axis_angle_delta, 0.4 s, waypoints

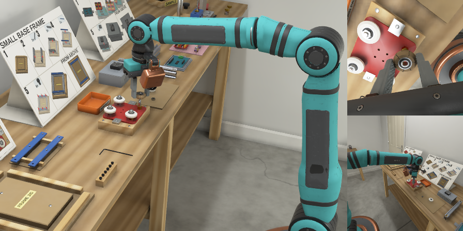R 699 1 96, 0 0 -100, -63 -78 0, 37. Camera -22 1576 944, 31 -82 -47, -92 -39 7

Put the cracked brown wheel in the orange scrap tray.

position: 15.8 -0.5 0.0; rotation: 0.03 -0.01 -1.00 4.7; gripper: 3.2
